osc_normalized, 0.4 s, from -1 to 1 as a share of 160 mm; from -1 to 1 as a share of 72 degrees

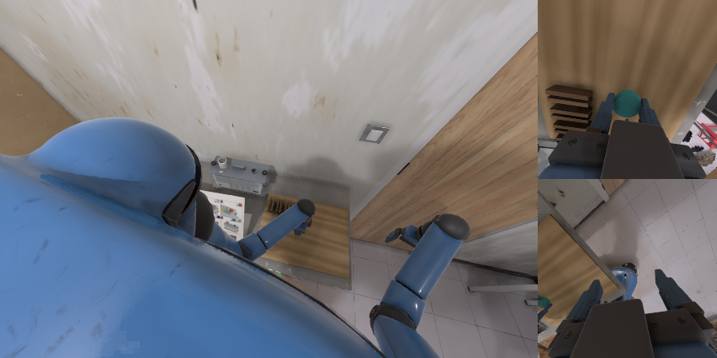R 547 -251 216, 0 0 -100, 0 -100 0, 94. L 421 120 68, 0 -1 -100, -91 -42 0, 44. Base. Head 38 55. Camera 87 44 936, 45 35 -82, 62 -79 0

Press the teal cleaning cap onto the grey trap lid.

[0.000, 0.000, 0.000, 0.000, 0.000, 0.000, -1.00, 0.145, 0.414, 0.214, 0.000, 0.000, 0.000, 0.27, 0.000, 0.000, 0.000, 0.000, 0.000]
